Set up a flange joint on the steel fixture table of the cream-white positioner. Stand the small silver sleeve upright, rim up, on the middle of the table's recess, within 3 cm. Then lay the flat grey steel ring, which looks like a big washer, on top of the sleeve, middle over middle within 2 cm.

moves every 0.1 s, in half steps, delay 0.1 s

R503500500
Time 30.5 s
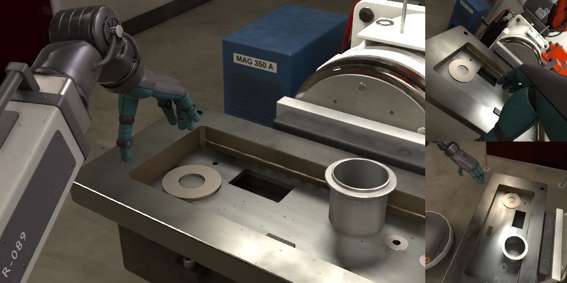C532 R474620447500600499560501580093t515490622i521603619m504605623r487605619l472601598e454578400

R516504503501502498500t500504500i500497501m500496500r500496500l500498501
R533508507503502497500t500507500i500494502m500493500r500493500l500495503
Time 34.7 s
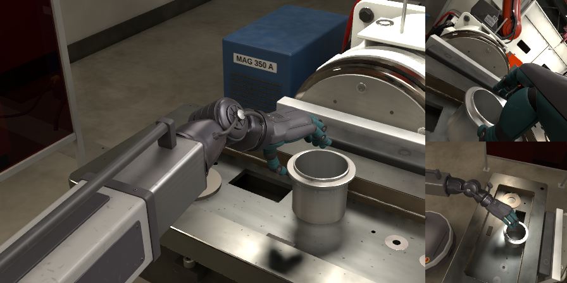C532 R533647474533591527570458558063t515509622i521587623m504586623r488587620l472588605e487613419

R504540501t500509500i500490500m500489500r500489500l501490502
R503538500t500506500i500490500m500495500r500490500l501491501
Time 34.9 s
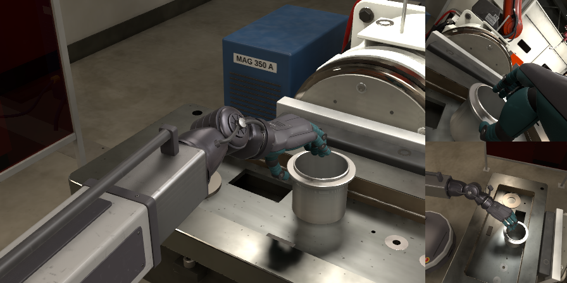C532 R533652474533591526570458558051t515515622i521582623m504580623r488582620l472582606e488616420

R501538498t500504500i500492500m500495500r500495500l500498500
R503536500t500504500i500497500m500497500r500497500l500498500
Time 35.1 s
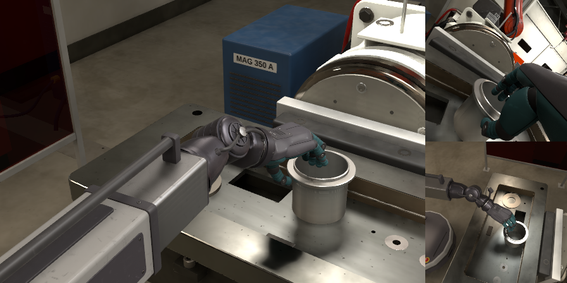C532 R533656474533591526570458558040t515520622i521576623m504575623r488575620l473576607e488620420

R502530501t500497499i500496499
R502518501t501511497i500491499m500494499l500498501
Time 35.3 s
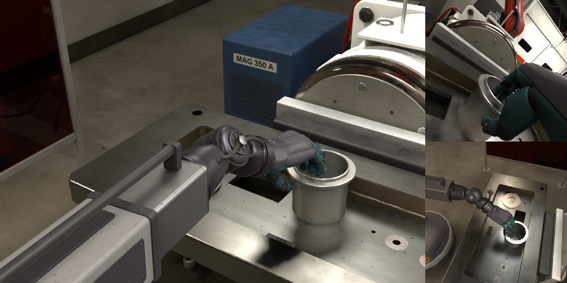C532 R533660474533591527570458558035t515522622i521572623m504572623r488573620l472575607e488624420

Rt500502500i500499500m500499500
Rt500509498i500498499m500498499
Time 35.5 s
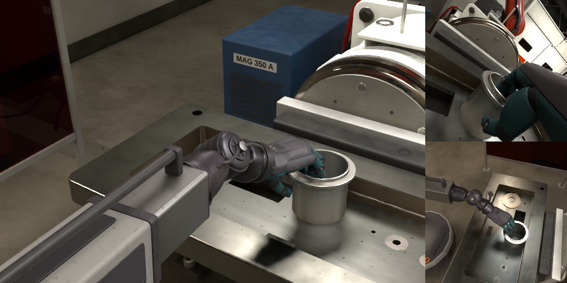C532 R533662474533591527570458558032t516523621i521568623m504571623r488572620l472574607e488625420

R501500498t499497501i500505500m500502500
hold
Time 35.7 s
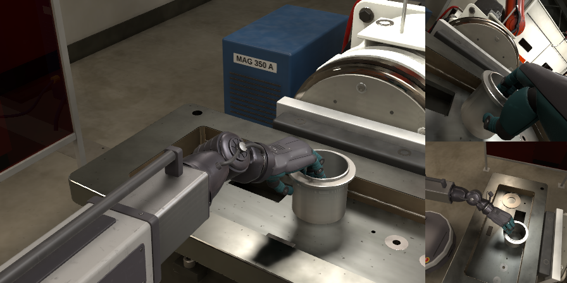C532 R533662474533591527570458558027t516527621i521568623m504569623r488572620l472574608e488625420

Ri500503501
Rt500502500i500499500m500497500r500495500l500501500
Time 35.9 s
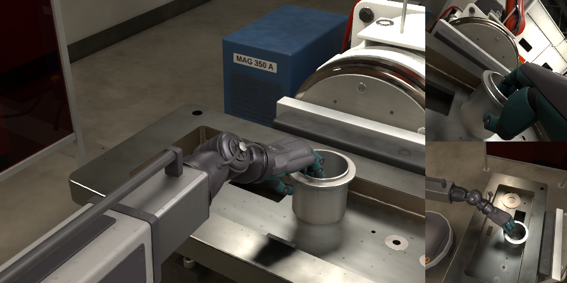C532 R533662474533591526570458558030t515526621i521570622m504570622r488572620l473574608e488625420

Rt500505500i500497500m500496500r500494500
Ri500495500m500496500r500494500
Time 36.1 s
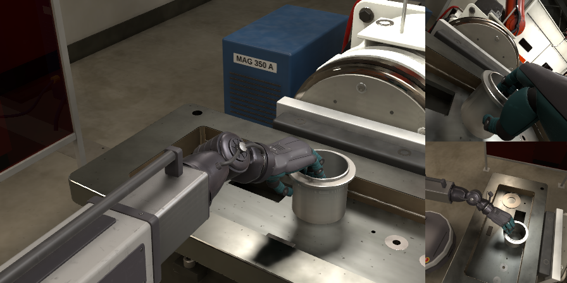C532 R533662474533591526570458558030t515525622i521571623m504570623r488571620l473574608e488625420

Rt500504500i500497500m500496500r500494500
Rt500503500i500496500m500496500r500494500
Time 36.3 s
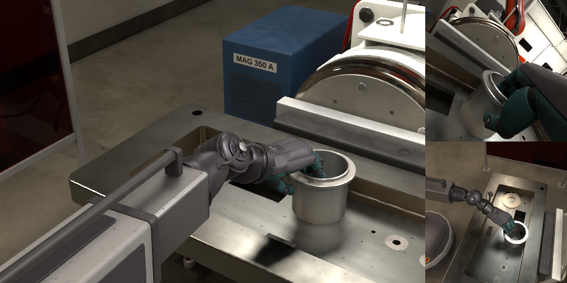C532 R533662474533591526570458558024t515529622i521568623m504567623r488566620l473575608e488625420

Rt500503500i500501500m500496500r500494500
Rt500503500i500501500m500496500r500494500
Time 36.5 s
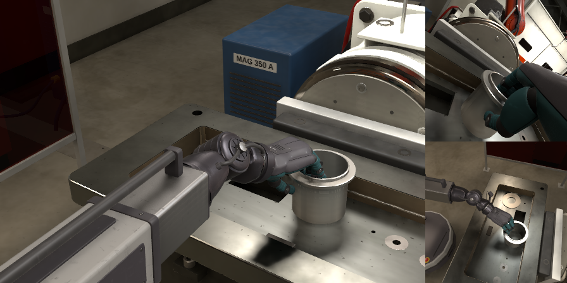C532 R533662474533591526570458558019t515531622i521567623m504564623r488562620l473575608e488625420

Rt500503500m500496500r500494500
Rt500503500m500496500r500494500
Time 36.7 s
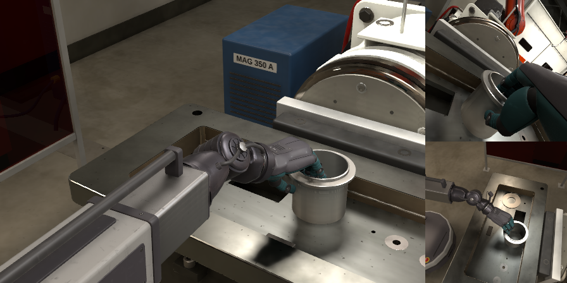C532 R533662474533591526570458558018t515532622i521568623m504562623r488559620l473575608e488625420

Rt500503500m500496500r500495500
Rt500503500m500496500r500499499
